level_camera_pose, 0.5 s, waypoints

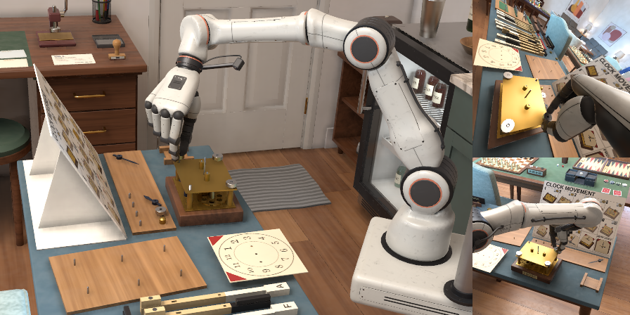R -85 799 1611, 0 100 -4, -39 -4 -92, 9, tips 21 44 177, 22 84 178, 10 64 89, -14 61 80, -31 60 72. Base. Camera 913, 3 45 89, 100 -7 0
R479700653500600496461496408009t500500500i500500500m500500500r500500500l500500500 B500500500

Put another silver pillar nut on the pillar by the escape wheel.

R479701653499600497456496410000t501509498i501491497l501500500
